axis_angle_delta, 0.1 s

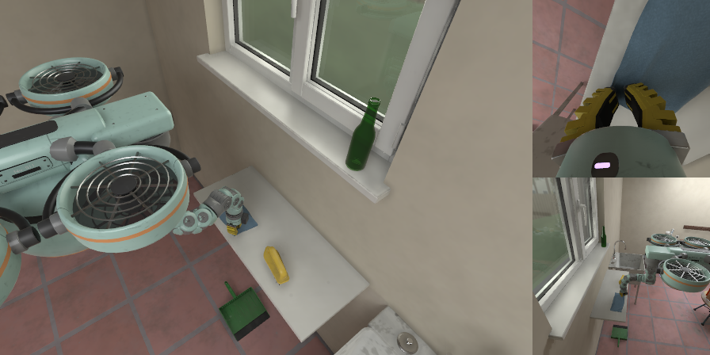R 458 -82 891, -2 1 -100, 82 58 -1, 11. Camera 113 -753 1961, 42 56 -71, 81 -59 2

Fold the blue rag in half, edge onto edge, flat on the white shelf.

position: -1.3 -0.9 -0.3; rotation: 0.80 0.58 -0.11 0.1; gripper: 0.9
